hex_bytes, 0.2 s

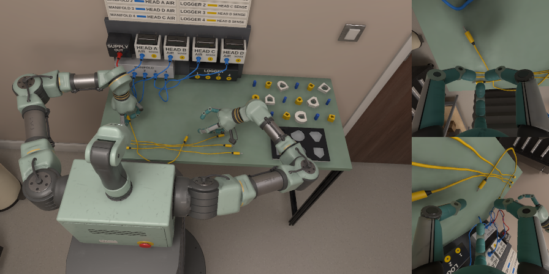R 49 1092 740, -76 64 11, -64 -77 10, 59, tips 0 -38 147, 32 19 146, -32 19 146. L -263 1084 760, 0 100 -1, 91 0 41, 19, tips 0 17 133, 15 -8 132, -15 -9 133. Base. Camera 2035, 4 85 53, 100 -5 0

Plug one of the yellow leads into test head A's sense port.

80080080080080080095C80080080080080080080080080087E828977800800800DDF800800800800800800800800800800800800
